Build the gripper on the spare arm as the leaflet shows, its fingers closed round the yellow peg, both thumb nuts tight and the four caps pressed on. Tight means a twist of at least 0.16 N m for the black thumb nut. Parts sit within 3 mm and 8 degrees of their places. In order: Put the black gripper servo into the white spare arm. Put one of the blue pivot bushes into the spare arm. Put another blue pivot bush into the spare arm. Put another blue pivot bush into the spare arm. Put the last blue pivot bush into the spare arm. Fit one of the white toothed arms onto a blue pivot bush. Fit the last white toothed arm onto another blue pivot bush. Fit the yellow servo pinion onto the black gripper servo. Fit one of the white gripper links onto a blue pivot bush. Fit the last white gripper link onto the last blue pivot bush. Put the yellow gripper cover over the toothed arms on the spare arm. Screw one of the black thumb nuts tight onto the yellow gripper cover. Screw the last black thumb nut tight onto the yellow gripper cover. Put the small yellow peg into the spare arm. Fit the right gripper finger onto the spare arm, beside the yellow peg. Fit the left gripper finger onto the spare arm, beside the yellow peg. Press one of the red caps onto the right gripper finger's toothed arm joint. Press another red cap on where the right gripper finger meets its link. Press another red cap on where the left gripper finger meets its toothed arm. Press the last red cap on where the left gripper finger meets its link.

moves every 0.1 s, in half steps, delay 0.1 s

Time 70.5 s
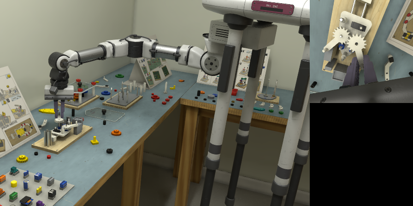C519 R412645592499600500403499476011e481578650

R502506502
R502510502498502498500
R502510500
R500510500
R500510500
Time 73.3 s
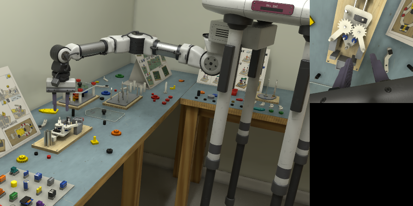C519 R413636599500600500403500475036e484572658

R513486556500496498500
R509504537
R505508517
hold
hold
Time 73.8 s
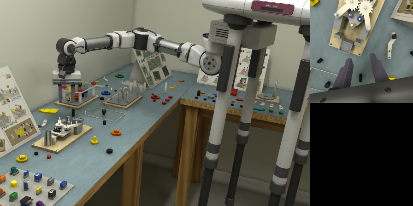C519 R415634609500600500404500473036e487571664

hold
B505499500
B518497500
B535494499
B549491499
B556490499
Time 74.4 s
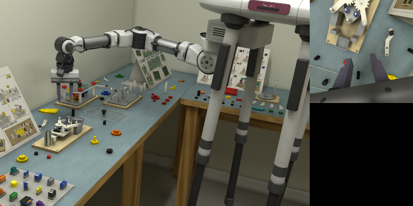C519 R409633615500600500404500473036e478571672

B557490499
B551491499
B540493499
B524496500
hold
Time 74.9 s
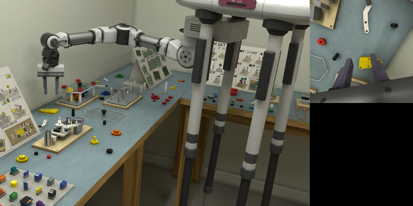C519 R390634634501600500404501473036e461571689

hold
hold
hold
hold
hold
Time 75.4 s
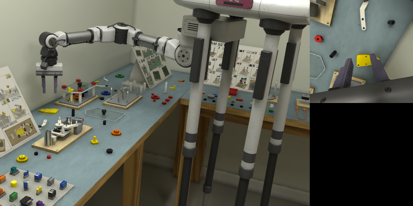C519 R390634634500600500404500473036e462571688

hold
hold
hold
R510492519502498500500
R524482542502496500500
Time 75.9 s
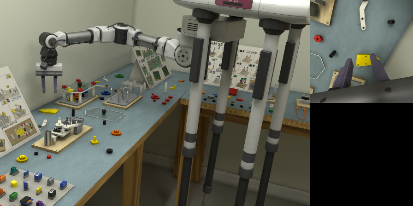C519 R390634634500600500404500473036e462571689

R539480576504494501500
R551484599504492501500
R557490616506492501500
R558490625506490501500
R555494628506490501500
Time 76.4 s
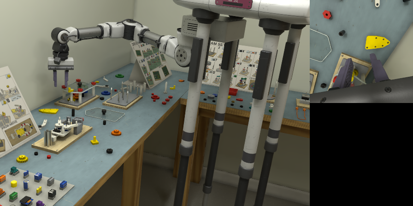C519 R401630656499600504406500467036e477566709

R552498632508490502500
R547502635508490502500
R545502636508490502500
R539504635505490503500
R535504636507490504500
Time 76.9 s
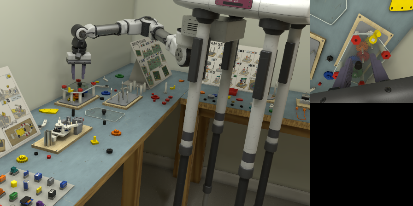C519 R413629690496599510409500459036e499564725

R530508637507490504500
R526508638507490504500
R522512639505490503500
R517514641507488504500
R513518640507488504500
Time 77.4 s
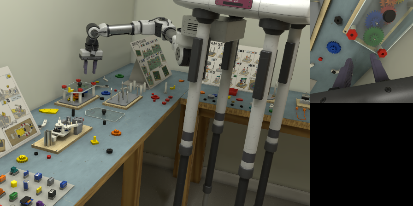C519 R420632725491599514413500451036e515566733

R508520639507490504500
R503522640507490504500
R499528639507490504500
R496536634507490506500
R494542627507492506500
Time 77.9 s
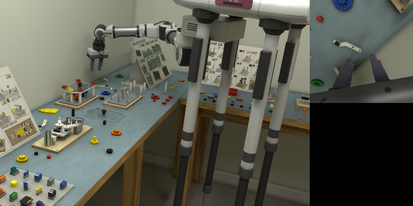C519 R421637760487597519418500443036e517573734

R491548609505492505500
R491550584505494503500
R491550551
R494542527
R496526509
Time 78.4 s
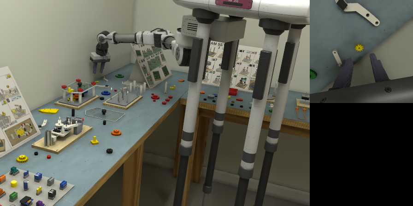C519 R420649782484596521421500438036e510582732

hold
hold
hold
R500500500
R500508500500498500500
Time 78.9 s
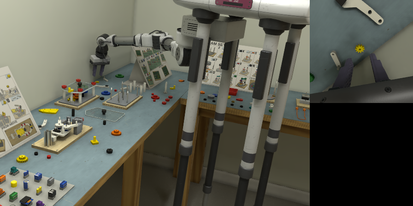C519 R419652783483596522421500439036e510583732

R500522498
R502532498
R502538498500500502500
R502536500
R502532500
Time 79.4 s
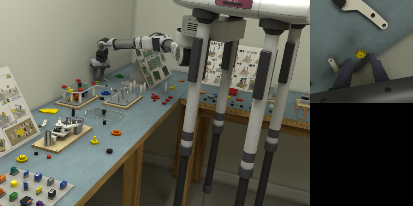C519 R420659783483596521422500438036e510587732

R500522500
R500516500
R500508500
hold
hold
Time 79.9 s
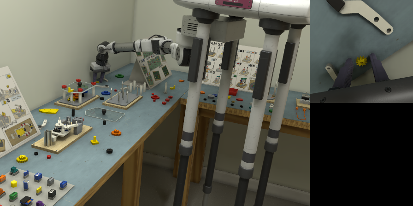C519 R420662783482596521422500438036e510589732

R500500500500498500464
hold
R500500500500500500500
hold
hold
hold
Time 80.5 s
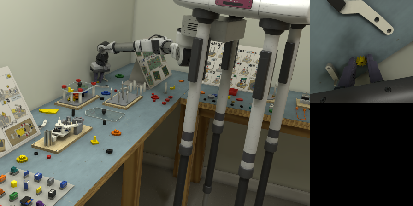C519 R420662783482596521422500438022e510589732

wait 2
R500488498
R501464496
R500442482500504500500
R496434458500506500500
R496436430500510500500
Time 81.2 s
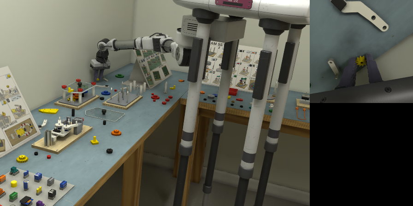C519 R420654780483596522421500439021e513583733

R495440405500514500500e525456507
R496446383498518500500e513460505
R493454370498520498500e502462498
R492460361498522498500
R493470358498522498500
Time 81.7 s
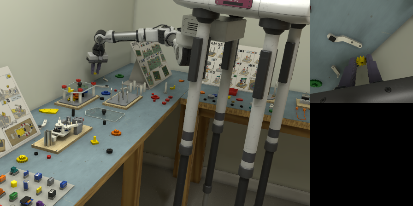C519 R419641754486596525413500450021e516572734

R493472358498522500500
R493476358498522500500
R493480358500522500500
R493482358500522500500
R493484358498522500500
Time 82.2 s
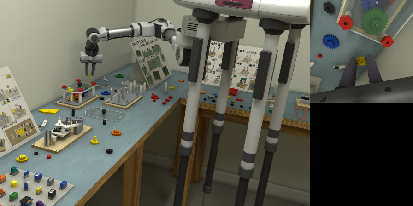C519 R417634718491596527405500468021e506565729

R493486360498522500500
R493490360500522498500e425500460
R493492358500522498500e420502453
R494494356500522500500
R494494356500522500500
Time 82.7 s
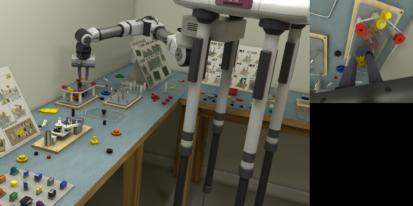C519 R416631682496596528401500487021e488564718

R494496356500522500500
R492498355498524500500
R492500355498524500500
R494502356500522500500
R494504356500522500500
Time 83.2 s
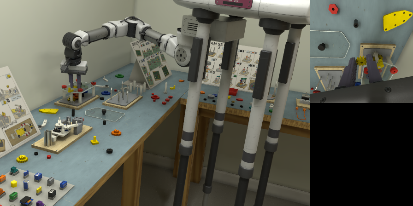C519 R414631645502596527400500507021e467565697

R494506356500522500500
R492508355500522502500
R492512355500522502500
R493516358500522502500
R494518362500520500500
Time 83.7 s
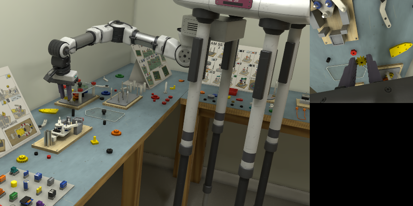C519 R413633609507596527404500527021e454569667

R494522374500518502500
R494524391500516502500
R496528413500514502500
R496532432500510502500
R497538454498506502500
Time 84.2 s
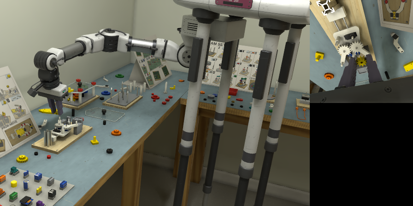C519 R412639581511596526409500541021e451575641

R499540477
R499532496500502500500
R498516500
R500504500
hold
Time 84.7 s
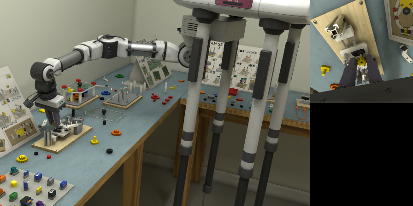C519 R412646576511596525410499543021e452578638

hold
R500502500498492500500
R500506498498486500500
R500506498500488500500
hold
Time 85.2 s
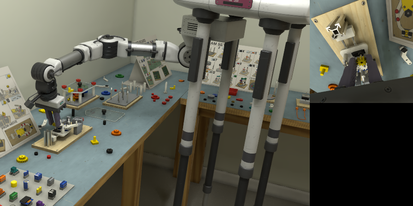C519 R412647576510596525407500537021e452578638

hold
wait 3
R500502500500498500500
R500506500
R500510500
R500512500
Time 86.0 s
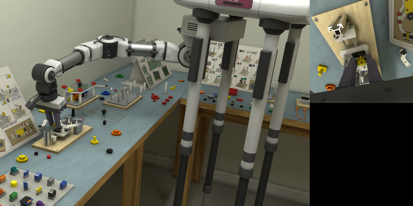C519 R412647576509596526406500535021e452579638

R500512500
R500512500
R500508502
hold
hold
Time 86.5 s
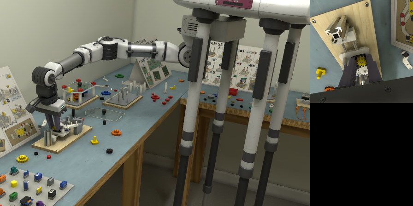C519 R412650576509596526406500535021e452580638

R500502500
hold
R500502500500500500510
R500502500500500500507
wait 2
R500496500
R500480500
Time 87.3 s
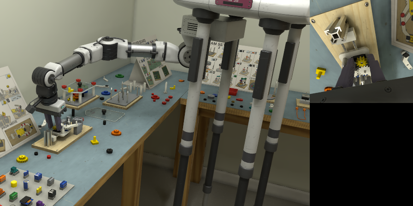C519 R412650576509596526407500535028e452580638

R500464502
R501458506
R506462518500502500500
R513468537498504502500
R516476559
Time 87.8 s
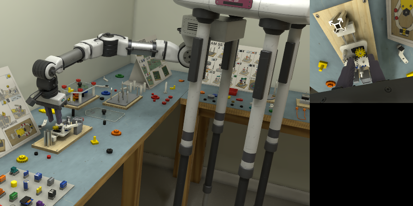C519 R413642579509596525407499536028e451575644

R522482578498504500500e503490591
R528484592496506499500
R534484609496508501500
R537482624496508501500
R539482633496508501500
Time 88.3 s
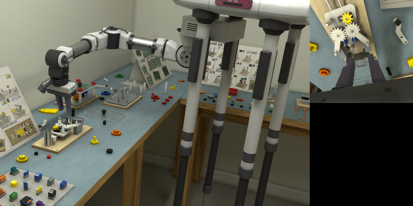C519 R419637601508597522409499540028e455571672

R541484635494510501500
R543488636494510501500
R543490638496508501500
R541490637496508501500e590494617
R541490635496508501500e598500608
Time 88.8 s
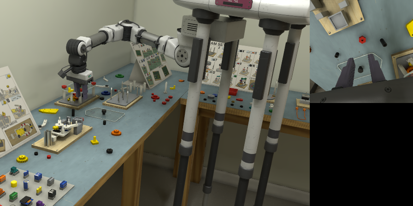C519 R429634635507598517412499547028e473567705

R541494635496510501500
R539494637496510501500
R539496637496508501500
R541496635496508501500
R541498635495508503500
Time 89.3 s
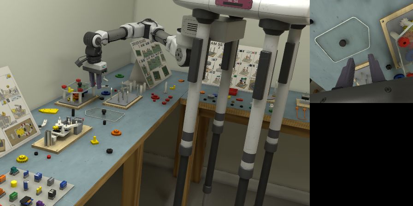C519 R439632670507599512416499554028e502567728

R539500635495508503500
R539502635495508503500
R539504635495510503500e607516525
R539506637495510503500e601516517
R539508637495508503500e594518512
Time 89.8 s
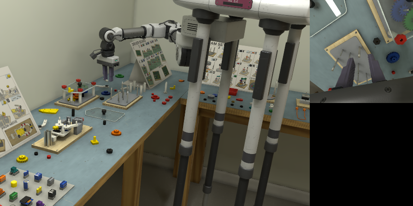C519 R449632704505600507420500560028e531570737

R541512635497508504500
R541516635497508504500
R539522635497508504500
R537526635497508504500
R538534631497508504500
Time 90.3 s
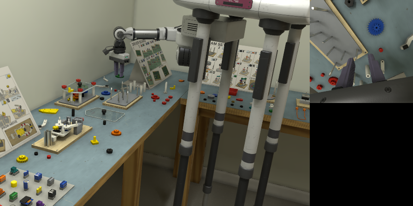C519 R459636739502600503424500565028e549575737

R536542622497508504500
R530554600498506502500
R523558576500506502500
R513556546
R505546524
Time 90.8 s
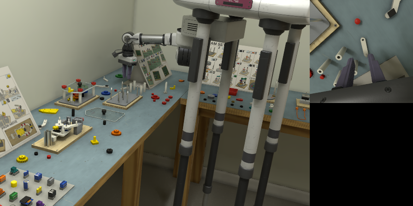C519 R467648764500600500428500570028e552582737

R501528506500500500500
hold
hold
hold
hold
R500512500500500500497
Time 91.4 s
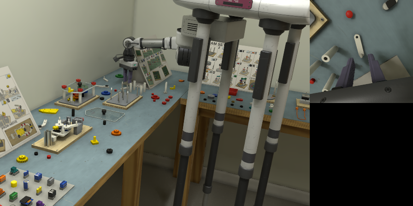C519 R467653766500600500429500570028e552584737

R500526500
R502534500
R502534500500498500500
R502530500
R500526500
